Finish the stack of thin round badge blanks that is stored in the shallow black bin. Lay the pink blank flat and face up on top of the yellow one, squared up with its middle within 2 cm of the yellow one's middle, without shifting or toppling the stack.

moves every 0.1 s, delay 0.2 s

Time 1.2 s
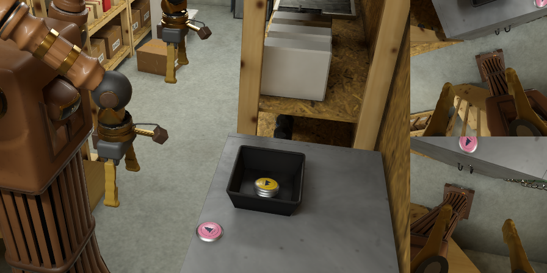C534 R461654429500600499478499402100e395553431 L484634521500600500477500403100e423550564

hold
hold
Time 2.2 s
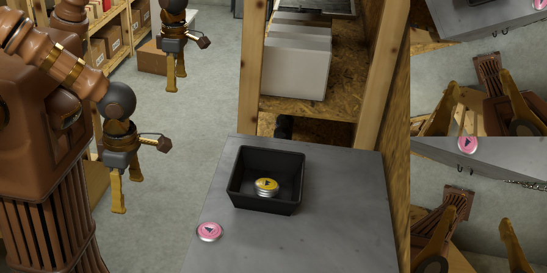C534 R465658429502600499478500402071e397559431 L484640517501600492480492402080e423555566

R546511511498501494482 L498523460477492497490
R550515512498501493500 L497522459477492497500
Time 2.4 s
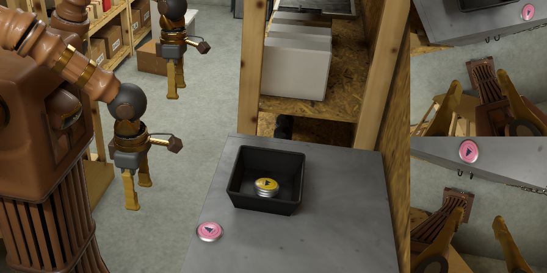C534 R473659431504600498478499402056e402561433 L484644510504598479485480403070e425555567

R551518513499501493481 L497521460477492497489
R548521510499500493500 L498522460477492497500
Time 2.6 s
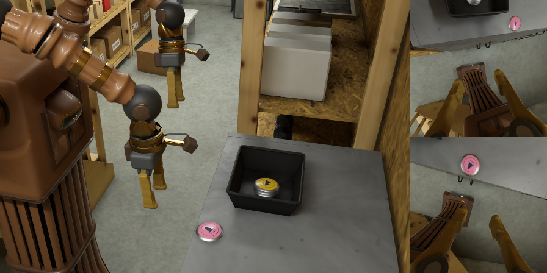C534 R482662433508600497477499403042e409564435 L484648503507594467489467406061e429557568

R544522507499500493490 L499523461477492497490
R539522505499500494500 L498523462477492496500
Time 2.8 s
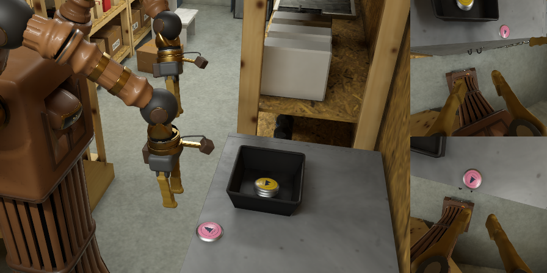C534 R491665435511599496477499403027e416568437 L484652496510589455492455411051e433559569

R533523504499500494500 L497521462477492496490
R526523504499500495500 L496519463477492497500
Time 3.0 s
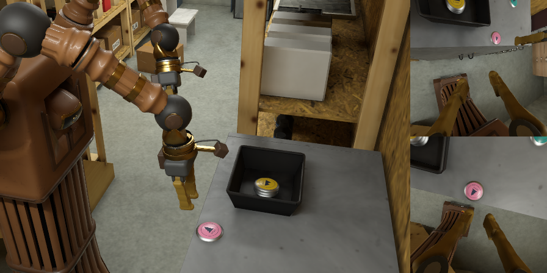C534 R496668436514599496477499403022e419570438 L484655491513583446495447416042e436561570

R520523503499500495500 L496518463477492497491
R515522502 L498520463477492497500
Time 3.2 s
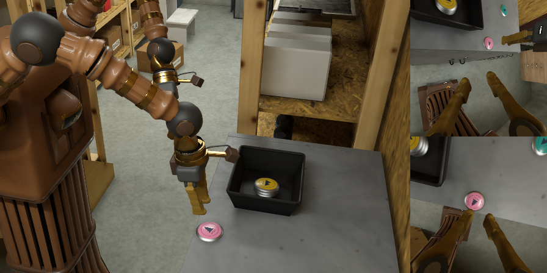C534 R504674436517598495477499403022e426576439 L484660482519573434498433425032e447568571

R510520501 L498523464477492497500
R506516500499500499500 L499524464476492497500
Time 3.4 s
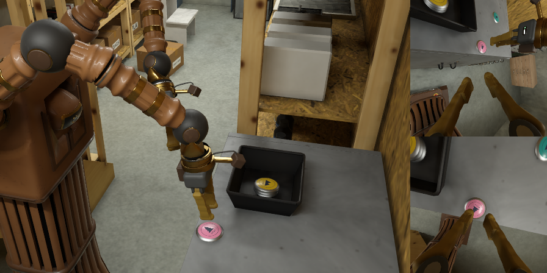C534 R507678437519598495477499403022e429579440 L484663476524563426500424435024e456577572

R503513500 L500525465476492496500e547589492
L501525466476492496500e537592487
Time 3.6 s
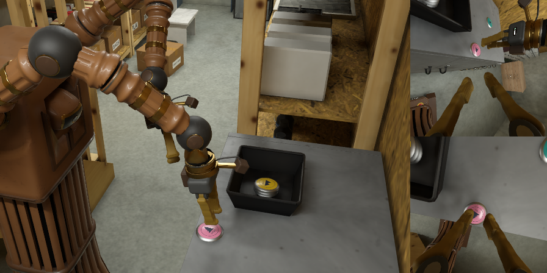C534 R509681437520598495477499403022e431582440 L484668469528552420502416446024e465589572

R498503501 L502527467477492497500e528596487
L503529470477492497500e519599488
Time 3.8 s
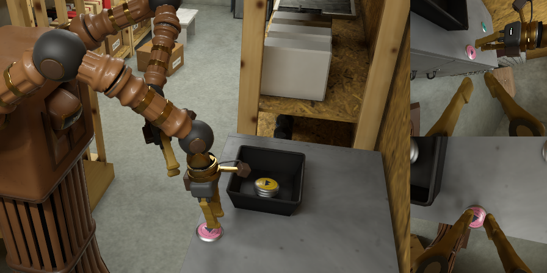C534 R509683437520598494477499403022e432583441 L484671465532543416502411455024e469596571

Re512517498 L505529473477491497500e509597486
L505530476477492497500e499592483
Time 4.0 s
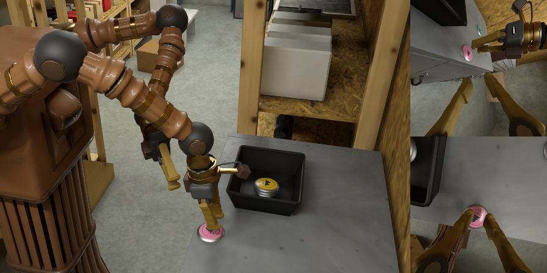C534 R509683437520598494477499403022e432583441 L485676459537531412502405467024e474610568

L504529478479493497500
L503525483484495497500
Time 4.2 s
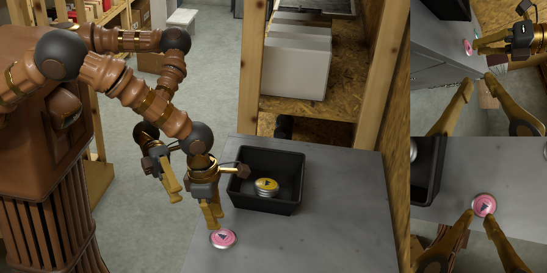C534 R509683437520598494477499403022e433583441 L487683453543515411502401484024e476634564

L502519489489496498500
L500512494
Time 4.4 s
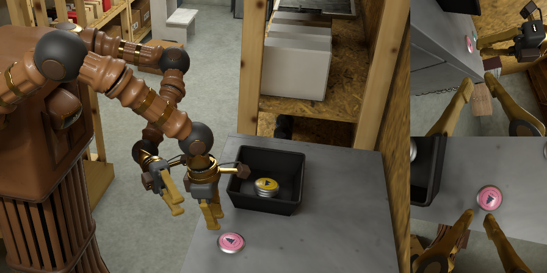C534 R509683437520598494477499403022e432583441 L488686450546507411501400493024e475640563

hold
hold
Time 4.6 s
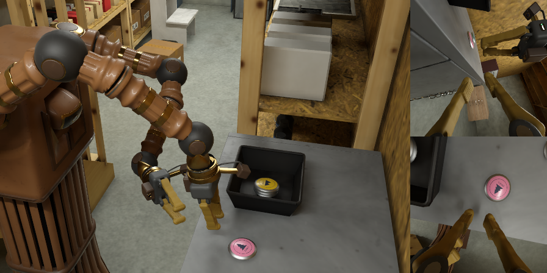C534 R509683437520598494477499403022e432583441 L488690448548501412500400499024e473648560

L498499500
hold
